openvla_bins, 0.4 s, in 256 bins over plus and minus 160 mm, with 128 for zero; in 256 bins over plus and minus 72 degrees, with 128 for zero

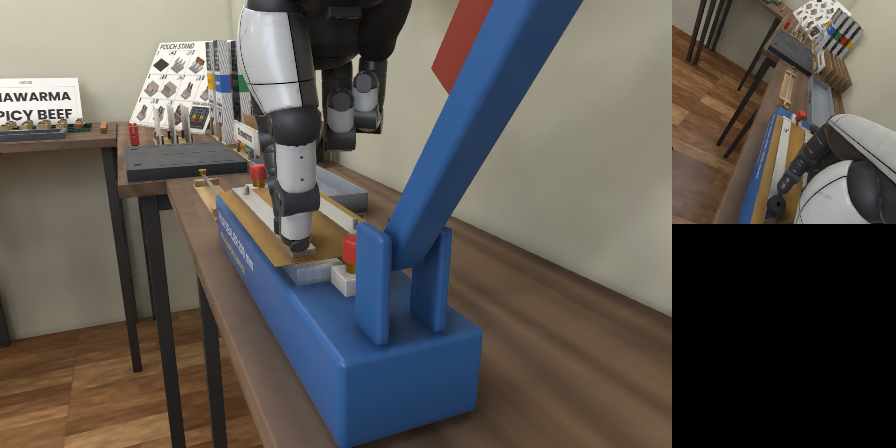R -33 -11 370, 0 95 31, -21 -30 93, 17, tips 21 39 177, 22 95 178, 9 61 103, -14 57 92, -31 56 80. Base. Camera 205, 0 -95 -31

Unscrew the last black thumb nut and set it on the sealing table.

127 128 129 127 172 142 33 128 128 128 128 128 128 129 129 129 128 128 129 128 128 131 128 128 128
